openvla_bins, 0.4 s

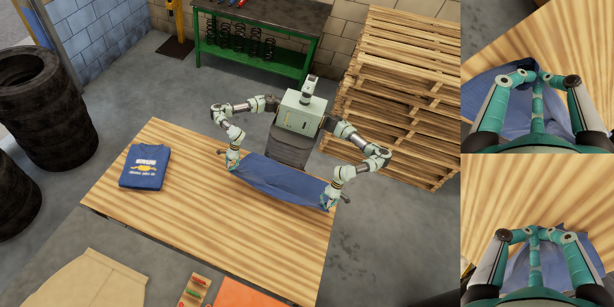R -5 92 1727, -19 83 53, 30 -46 84, 0, tips 0 -8 144, 1 8 142, -7 -2 142. L 542 301 1597, -19 83 52, -36 43 -83, 3, tips 0 9 144, 9 -5 144, -8 -4 143. Base. Camera 1604, 4 -60 -80

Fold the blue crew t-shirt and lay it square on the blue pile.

113 171 136 127 128 128 65 128 128 128 128 128 128 128 128 128 113 171 135 126 127 128 58 128 128 128 128 128 128 128 128 128 128 128 128
